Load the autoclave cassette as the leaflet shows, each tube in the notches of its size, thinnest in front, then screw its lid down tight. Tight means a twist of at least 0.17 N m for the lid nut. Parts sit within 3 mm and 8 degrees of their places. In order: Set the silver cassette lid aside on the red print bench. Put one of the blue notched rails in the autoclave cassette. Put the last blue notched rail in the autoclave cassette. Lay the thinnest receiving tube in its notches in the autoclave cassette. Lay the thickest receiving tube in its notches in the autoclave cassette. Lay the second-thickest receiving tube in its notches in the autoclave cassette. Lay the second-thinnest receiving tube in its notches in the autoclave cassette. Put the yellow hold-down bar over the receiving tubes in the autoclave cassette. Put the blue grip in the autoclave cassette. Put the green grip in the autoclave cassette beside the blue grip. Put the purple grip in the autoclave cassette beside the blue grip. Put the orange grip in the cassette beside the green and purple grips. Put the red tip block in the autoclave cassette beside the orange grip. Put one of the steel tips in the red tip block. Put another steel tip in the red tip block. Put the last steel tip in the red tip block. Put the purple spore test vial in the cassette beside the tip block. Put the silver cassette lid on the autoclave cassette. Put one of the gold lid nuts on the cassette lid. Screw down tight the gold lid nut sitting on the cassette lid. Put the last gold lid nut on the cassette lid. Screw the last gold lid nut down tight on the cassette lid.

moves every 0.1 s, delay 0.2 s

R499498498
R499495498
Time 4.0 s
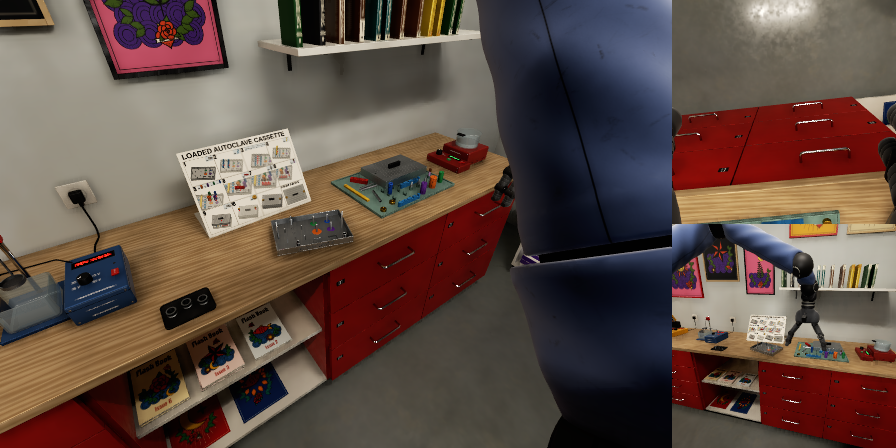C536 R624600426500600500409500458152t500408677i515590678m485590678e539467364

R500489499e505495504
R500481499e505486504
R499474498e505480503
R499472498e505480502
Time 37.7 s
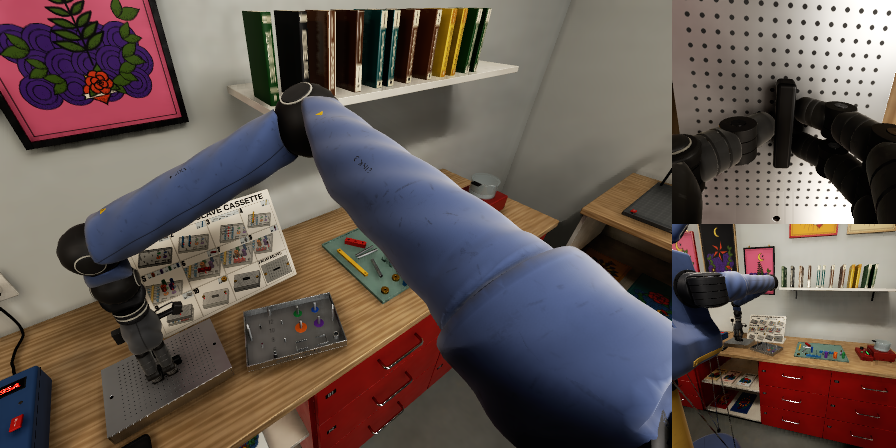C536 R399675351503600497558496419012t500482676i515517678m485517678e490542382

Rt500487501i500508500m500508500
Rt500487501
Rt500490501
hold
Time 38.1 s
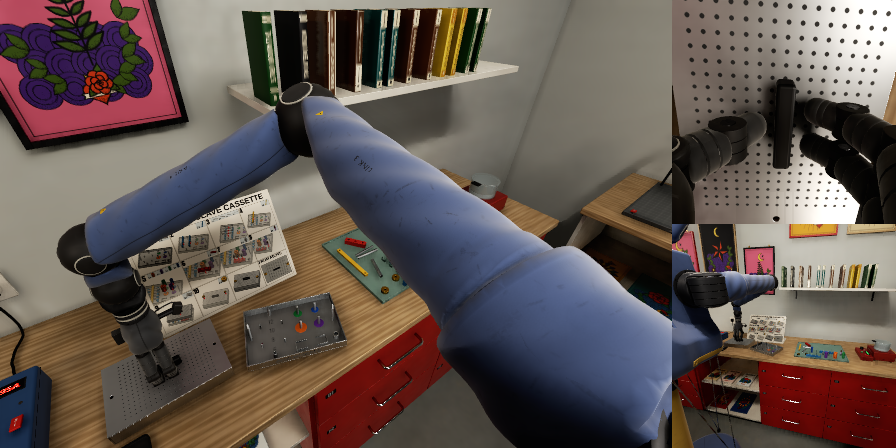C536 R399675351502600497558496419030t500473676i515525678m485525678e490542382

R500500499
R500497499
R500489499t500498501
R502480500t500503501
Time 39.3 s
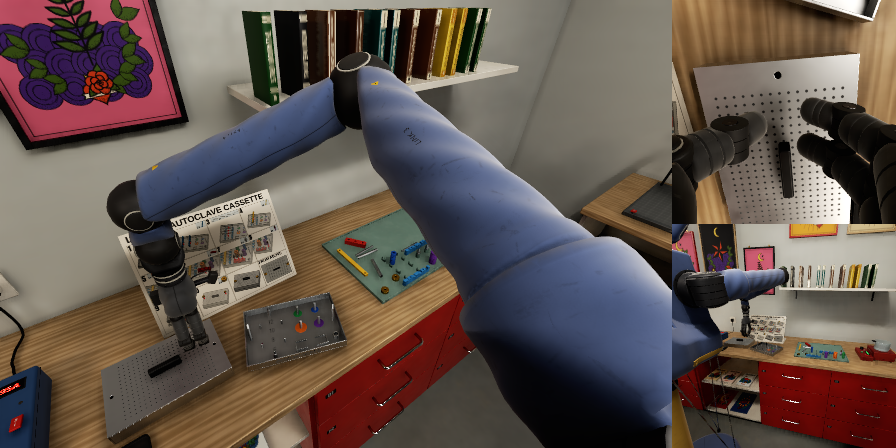C536 R420661365502600497542496409024t500476677i515521678m485521678e512532389

R554500536501532500500t500506498i500496499m500496499e564508510
R555501536500533499500t500511496i500492497m500492497e563509507
R555500535500533499500t500502500i500498500m500498499e563509504
R555499535500533499500t500495502i500503501m500503501e563509501
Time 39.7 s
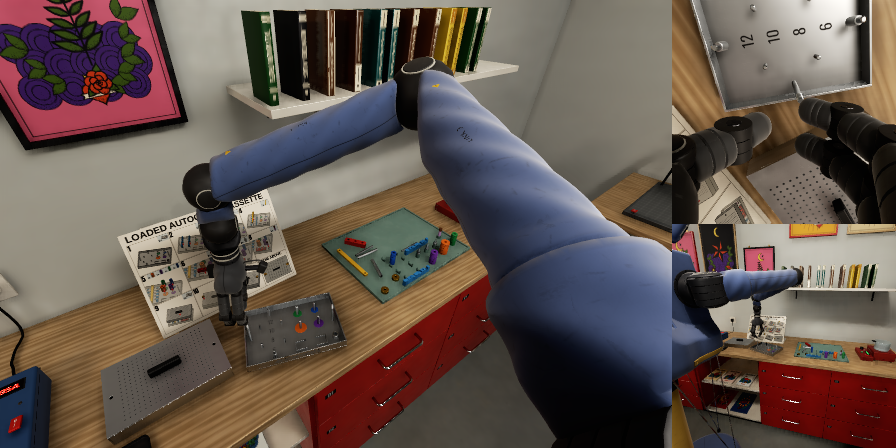C536 R442662380499600496500496400016t500480675i515519677m485519677e539535395

R554498536500534499500t500493503i500505502e560509498
R553498536500533499500e556507495
R552498535500533500500e556506492
R552498534500533500500
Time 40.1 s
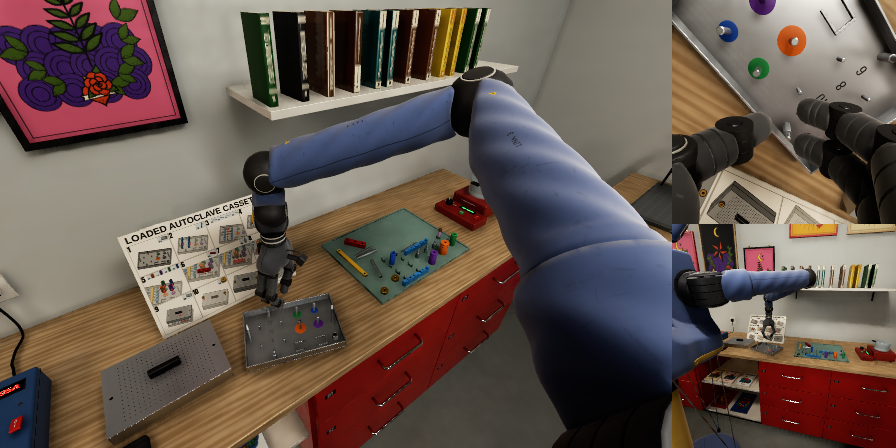C536 R465662396498600496452495412018t500479676i515520678m485519677e565538396

R553499533500533499500
R553499533501532499500
R553499534501533499500e544507487
R553498535500533500500e540505486
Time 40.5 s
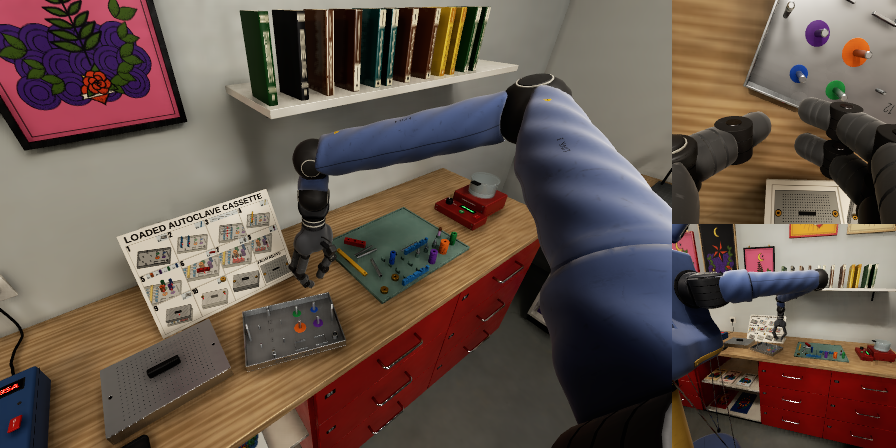C536 R487662411496600497417495444019t500478677i515520678m485520678e588541392

R553497537500533500500e539504485
R554497537501533499500
R554497536501533499500
R554498536501533500500
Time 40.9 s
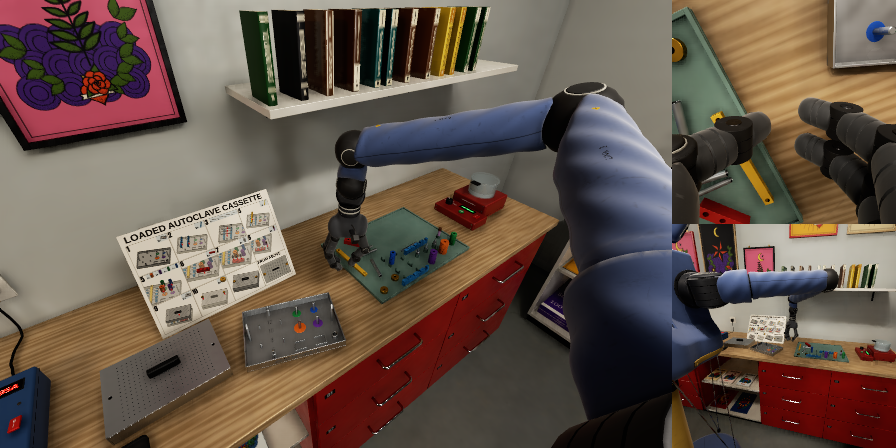C536 R510661427495600499401495489019t500478677i515520678m485520678e606543385

R554500535500533500500e524507488
R554500534500533499500e521505489
R553499534501532499500e516505491
R552499534501530499500e516507491
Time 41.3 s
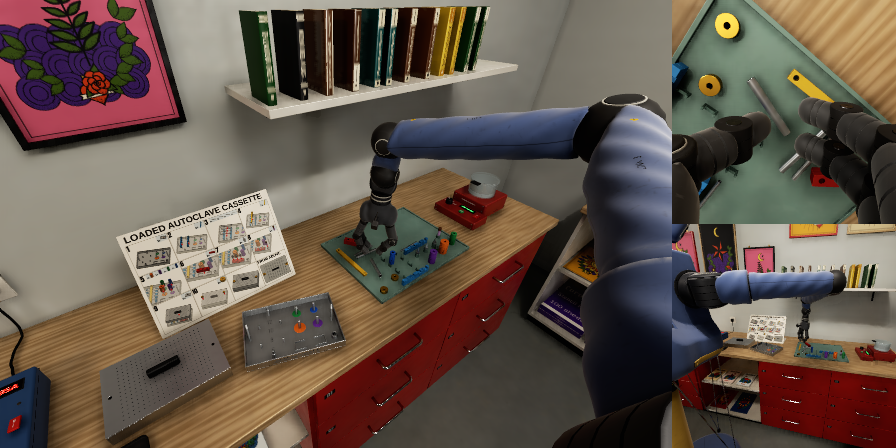C536 R533662442495600501407495537019t500478677i515520678m485520678e619546379

R552500534501526500500e512507493
R550502533501521500500e507506496
R545505530501515499500
R537508525501509499500
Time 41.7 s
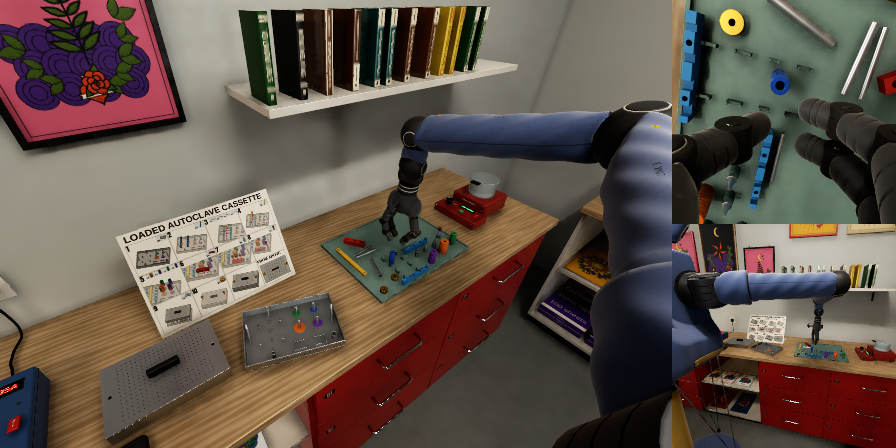C536 R555662457496600502430495571019t500478677i515520678m485520678e626548375

R527512518501504499500
R518515512501502499500
R509514506
R503510502
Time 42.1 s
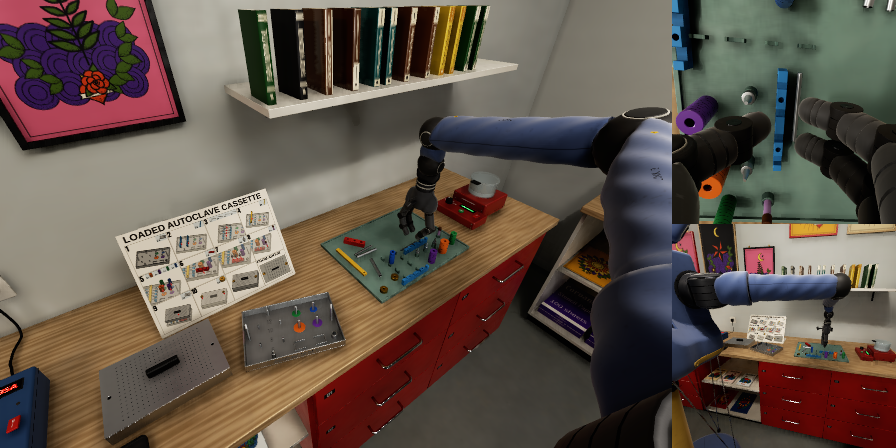C536 R569667467496600503440496580019t500478677i515520678m485520678e627550375

R500505499
hold
hold
hold
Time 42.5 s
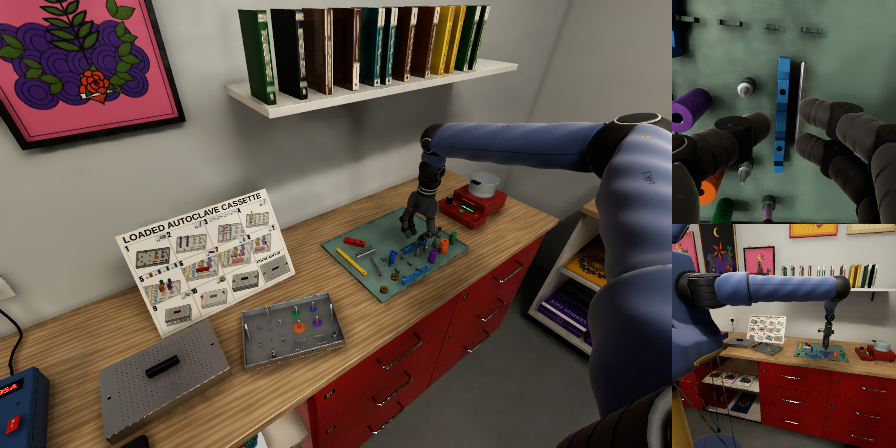C536 R571671469497600503440496580019t500478677i515520678m485520678e626552375

hold
hold
R499498499
R498497499
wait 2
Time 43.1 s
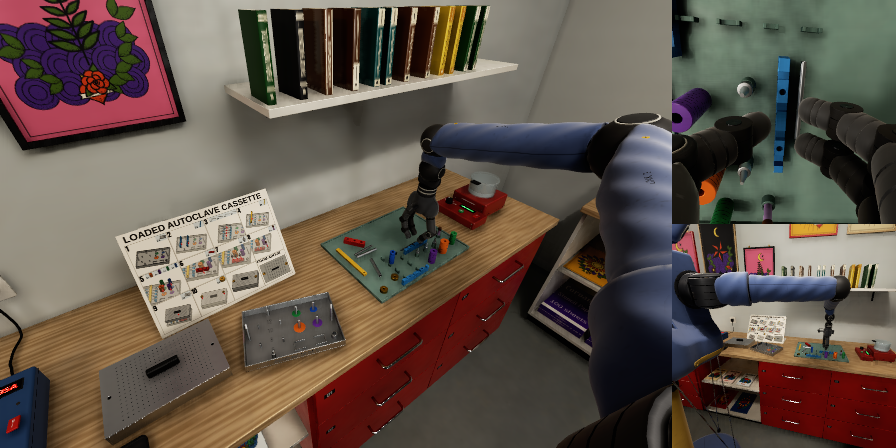C536 R571671469497600504440495580019t500478677i515520678m485520678e626553375

hold
R500507498
R500515498
R500519498e493507505
R500516499e494507505
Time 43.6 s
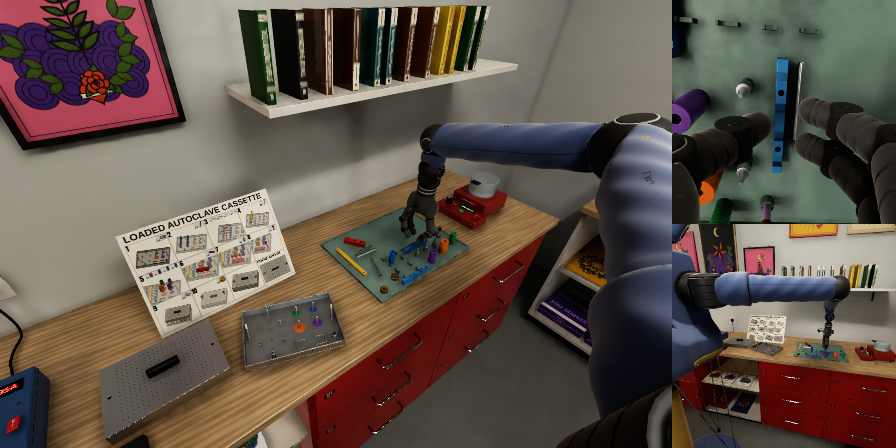C536 R571672469497600504440495580019t500478677i515520678m485520678e626553376

R501511499
R501507499
R500503499
hold
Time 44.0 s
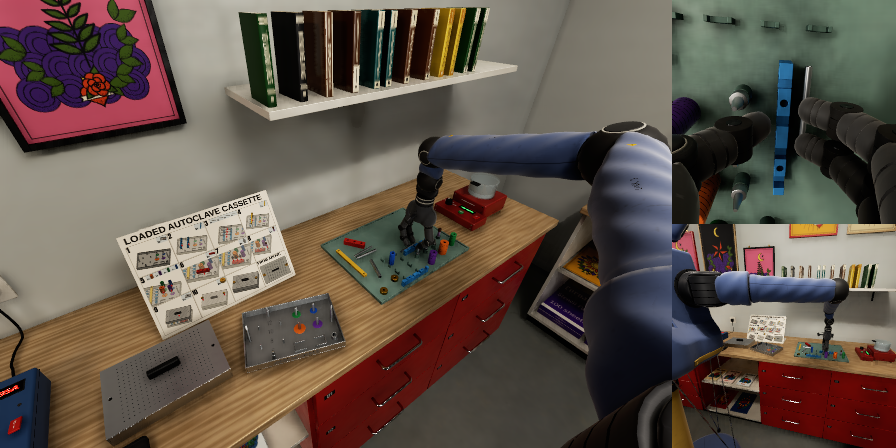C536 R571681469497600503440496580019t500478677i515520678m485520678e624557376

hold
Rt500504500i500496500m500497500
Rt500505500m500496500
R500498498t500505500i500495500
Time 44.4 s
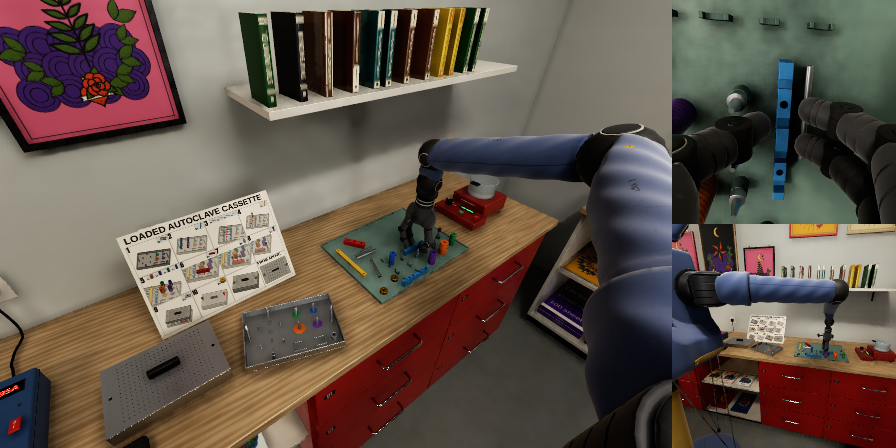C536 R571682469497600503440495580019t500478677i515520678m485520678e624557377

Rt500505500i500495500m500496500
Rt500505500i500496500m500496500
Rt500501500i500495500m500496500
Rt500503499i500498499m500499500
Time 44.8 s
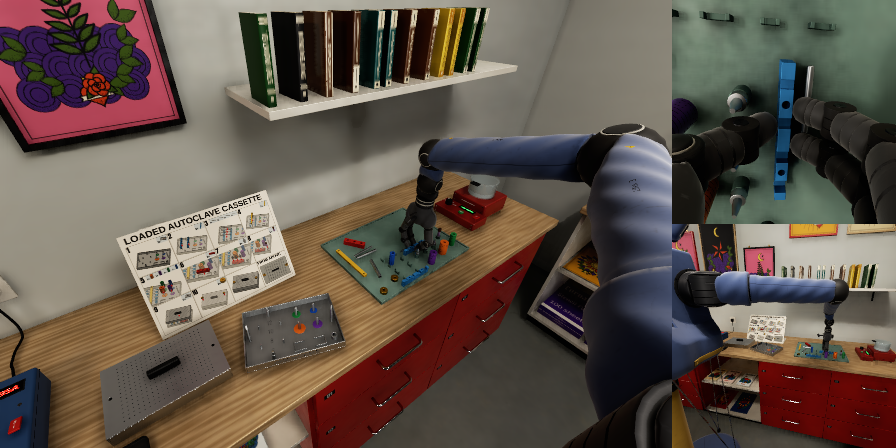C536 R571682469497600504440495580009t500484677i515515678m485516678e624557377

Rt500508496i500495497m500496498
Rt500514494i500491496m500492497
Rt500515493i500489496m500490496
Rt500514494
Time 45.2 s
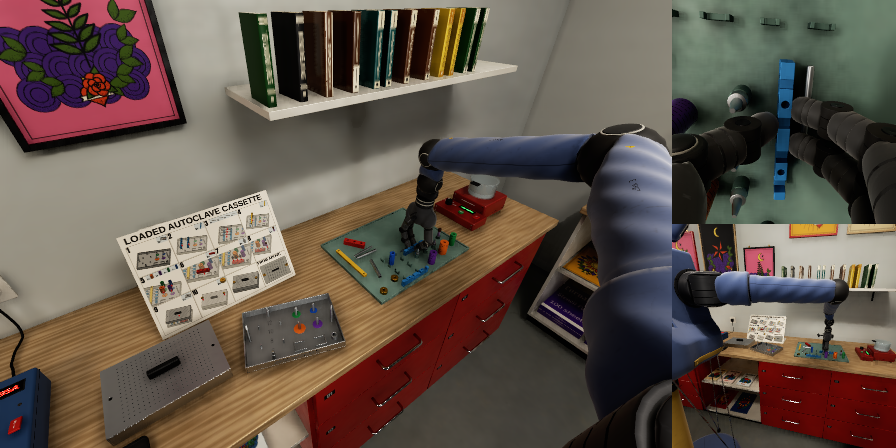C536 R571682469497600504440495580007t500485677i515514678m485514678e624557377

R499497498
R499490498
R499482498
R496470495500499500500
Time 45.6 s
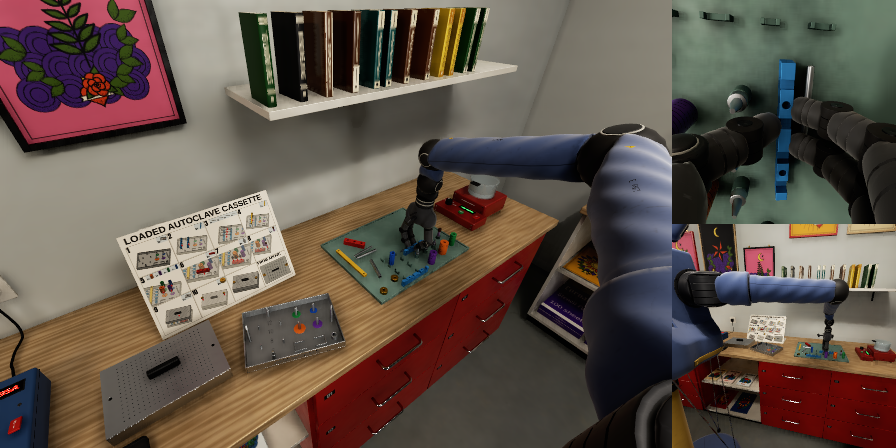C536 R571682469497600503440495580005t500486676i515513678m485514678e624557376

R491462491500498500500
R480460482500495500500e503483497
R469465473500493500500
R459475466500489500500
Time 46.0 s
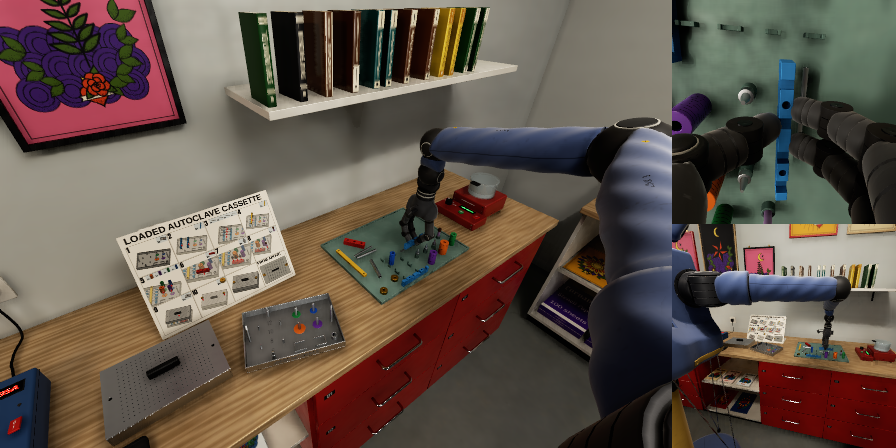C536 R570672467497600504439495579005t500486676i515513678m485514678e627553374

R454485462499486500500
R450494458499483500500e489497507
R449496457499483500500e487495508
R449498457499483500500
